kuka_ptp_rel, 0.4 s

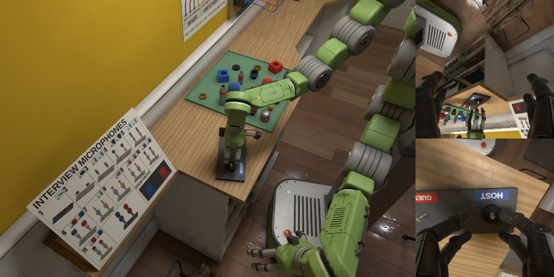R joints -42 28 14 55 140 119 87, 474 154 75, 1 0 -100, -8 100 0, 43, tips 18 -29 146, 18 30 147, -18 30 147, -18 -30 147. L joints 69 -8 61 49 133 164 -102, 304 503 143, 26 -43 -86, 85 52 0, 126, tips 18 74 147, 18 -74 147, -18 -74 147, -18 74 147. Torso joints 790. Base. Camera 435 830 946, 12 -64 -76, -98 -20 0

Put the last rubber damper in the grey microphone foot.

R: PTP_REL {A1 7.94, A2 -12.42, A3 9.79, A4 10.04, A5 -7.54, A6 12.10, A7 -15.48}
R: GRIP(42.3)
R: SET_ring({ring_x 0.0, ring_y 0.9, ring_z -0.8})
L: PTP_REL {A1 0.03, A2 0.23, A3 -0.21, A4 -0.09, A5 0.06, A6 -0.07, A7 0.02}
